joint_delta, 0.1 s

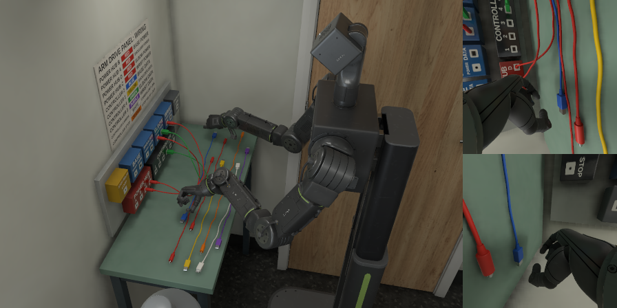R joints 17 17 20 71 -2 -36 -47, 568 -529 897, 16 -71 -68, 98 22 0, 13, tips 14 22 90, 14 57 92, 5 37 62, -8 34 55, -18 32 50. L joints 21 -1 -50 79 -37 -68 10, 547 18 898, 39 62 -68, -85 53 0, 13, tips 15 -22 90, 15 -58 91, 6 -37 62, -8 -34 56, -18 -33 50. Torso joints 855. Base. Camera 140 1056 1975, 17 -78 -60, -98 -21 0

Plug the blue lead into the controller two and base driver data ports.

R500498500496498505501501t500500500i500500500m500499500r500500500l500500500 L502494501487494497509502t499502500i499499500m500501500l500500500 B500500500
